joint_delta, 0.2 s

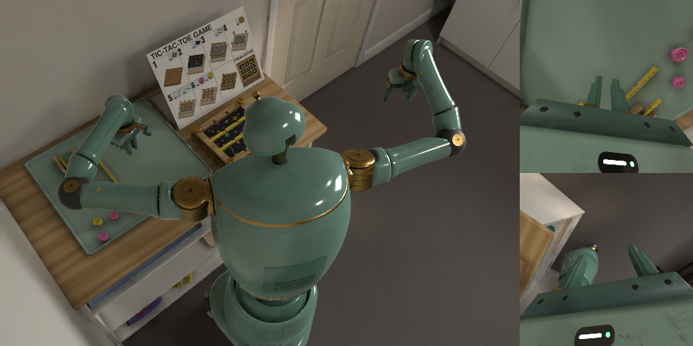R joints 82 88 -39 103 -154 159 -44, 405 -509 204, 0 0 -100, -17 -99 0, 75. L joints 107 80 -87 114 131 -116 -61, 451 408 88, 0 0 -100, -73 68 0, 17. Torso joints 192. Base. Camera -499 257 1386, 50 -17 -85, -23 -97 5

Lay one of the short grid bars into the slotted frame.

R500500500501499501500500 L481555516474490498339500 B500500500
